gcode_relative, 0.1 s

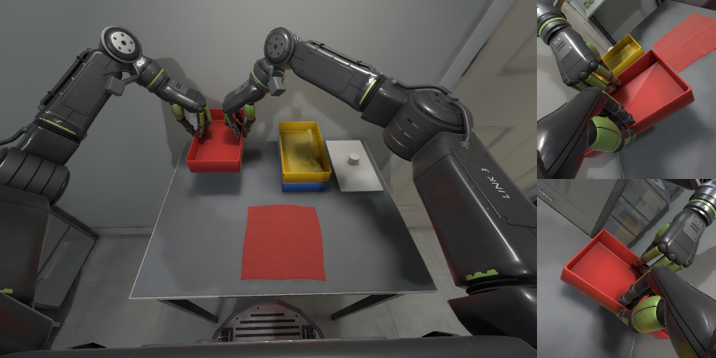R 548 61 139, 0 0 -100, 0 100 0, 0, tips 16 39 124, 23 51 126, 5 52 126, -12 52 121, -28 48 109. L 552 181 140, 0 0 -100, 1 100 0, 0, tips 16 -40 124, 23 -52 126, 4 -53 125, -12 -53 122, -27 -50 109. Base. Camera 101 0 486, 63 -2 -77, -3 -100 0

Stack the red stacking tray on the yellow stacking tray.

T1 G91 G1 X0.2 Y-10.7 Z2.4
T2 G91 G1 X-0.1 Y-9.7 Z2.8
